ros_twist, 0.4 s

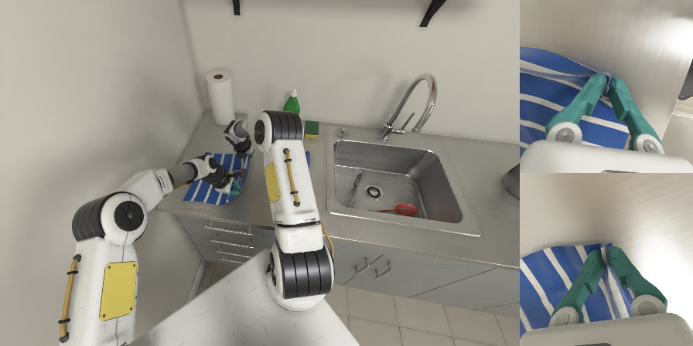R 562 -373 961, 16 -33 -93, -75 -65 11, 2. L 433 -237 968, -13 -44 -89, -66 71 -26, 2. Camera 6 -46 1657, 51 -35 -79, -57 -82 0

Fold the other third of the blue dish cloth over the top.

right_twist: {linear: {x: -0.016, y: -0.015, z: -0.022}, angular: {x: 0.00, y: 0.00, z: 0.00}}
right_gripper: {position: 0.005}
left_twist: {linear: {x: -0.019, y: -0.017, z: -0.023}, angular: {x: 0.03, y: -0.03, z: 0.01}}
left_gripper: {position: 0.002}
